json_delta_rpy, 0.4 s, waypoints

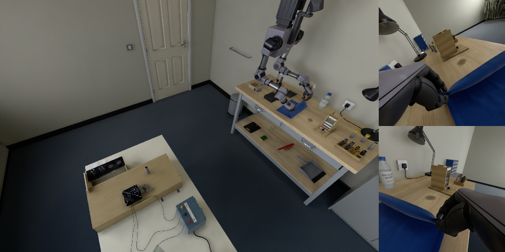R 420 -117 997, 8 50 -86, 99 8 13, 2, tips 16 39 123, 21 57 125, 5 55 125, -12 42 58, -28 40 52. L 422 171 997, 9 -21 -97, -99 9 -11, 3, tips 15 -38 124, 21 -57 125, 5 -55 125, -12 -42 58, -28 -40 53. Base. Camera 925 -1834 2192, -57 42 -71, 61 80 -1

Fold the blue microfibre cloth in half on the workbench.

{"right": {"position": {"x": -64.0, "y": -1.5, "z": -30.0}, "rotation": {"roll": 0.1, "pitch": -6.5, "yaw": 0.0}, "grip": 0.00, "thumb": {"thumb_x": -0.1, "thumb_y": 3.9, "thumb_z": -1.2}, "index": {"index_x": 0.0, "index_y": -3.6, "index_z": -1.1}, "middle": {"middle_x": 0.0, "middle_y": -2.8, "middle_z": -1.4}, "ring": {"ring_x": -0.1, "ring_y": 0.0, "ring_z": 0.1}, "little": {"little_x": 0.0, "little_y": 0.0, "little_z": -0.6}}, "left": {"position": {"x": -58.0, "y": 6.4, "z": -30.0}, "rotation": {"roll": 0.1, "pitch": -6.7, "yaw": 0.1}, "grip": 0.00, "thumb": {"thumb_x": 0.3, "thumb_y": -3.2, "thumb_z": -1.1}, "index": {"index_x": 0.0, "index_y": 2.5, "index_z": -0.9}, "middle": {"middle_x": 0.0, "middle_y": 2.3, "middle_z": -1.0}, "ring": {"ring_x": -0.1, "ring_y": 0.0, "ring_z": 0.1}, "little": {"little_x": 0.0, "little_y": 0.0, "little_z": 0.1}}, "base": {"forward": 0.0, "left": 0.1, "turn_left": 0.0}}
